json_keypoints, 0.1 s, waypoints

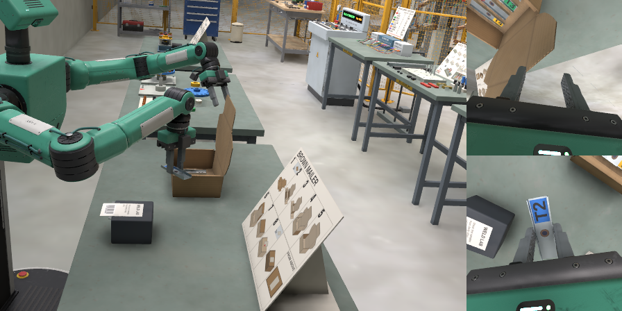R 597 -186 157, -1 0 -100, 67 74 -1, 29. L 704 250 252, 38 -45 -81, 68 73 -9, 56. Base. Camera 782 -1588 760, -1 93 -36, 100 4 8
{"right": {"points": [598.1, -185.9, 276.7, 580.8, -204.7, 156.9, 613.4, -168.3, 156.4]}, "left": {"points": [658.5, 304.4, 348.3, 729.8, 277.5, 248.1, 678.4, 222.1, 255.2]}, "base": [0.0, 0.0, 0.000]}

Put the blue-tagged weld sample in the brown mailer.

{"right": {"points": [609.8, -100.9, 268.8, 599.5, -117.2, 148.9, 619.9, -85.3, 148.7]}, "left": {"points": [659.9, 306.3, 345.1, 732.1, 278.7, 245.8, 680.0, 224.0, 252.0]}, "base": [0.0, 0.0, 0.001]}
